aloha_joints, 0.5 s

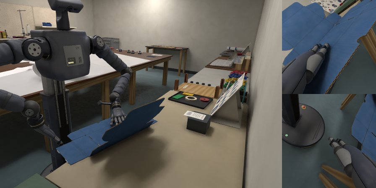R joints 5 85 -58 131 51 -45 -22, 216 -328 784, -10 -40 -91, 21 89 -41, 30, tips 56 104 75, 26 144 97, 4 154 102, -17 142 102, -40 123 85. L joints 24 47 -81 113 -23 -32 68, 380 62 754, 26 -21 -94, -70 63 -33, 31, tips 55 -104 75, 28 -144 95, 3 -154 101, -17 -145 96, -40 -123 85. Torso joints 732. Base. Camera 1001 -723 1347, -48 81 -34, 86 52 3
[0.417, 0.818, -1.420, 1.967, -0.405, -0.559, 1.186, 0.32, 0.055, -0.104, 0.075, 0.028, -0.144, 0.095, 0.003, -0.154, 0.101, -0.017, -0.145, 0.096, -0.040, -0.123, 0.085, 0.082, 1.475, -1.015, 2.279, 0.891, -0.791, -0.391, 0.31, 0.056, 0.104, 0.075, 0.026, 0.144, 0.097, 0.004, 0.154, 0.102, -0.017, 0.142, 0.102, -0.040, 0.123, 0.085, 0.732, 0.000, 0.000, 0.000]

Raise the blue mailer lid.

[0.431, 0.777, -1.436, 1.954, -0.309, -0.681, 1.177, 0.16, 0.055, -0.104, 0.075, 0.027, -0.141, 0.099, -0.006, -0.128, 0.121, -0.017, -0.143, 0.101, -0.040, -0.123, 0.085, 0.145, 1.441, -0.985, 2.188, 1.034, -0.828, -0.589, 0.32, 0.056, 0.104, 0.075, 0.027, 0.143, 0.097, 0.004, 0.153, 0.102, -0.018, 0.145, 0.098, -0.040, 0.122, 0.085, 0.732, 0.000, 0.000, 0.000]
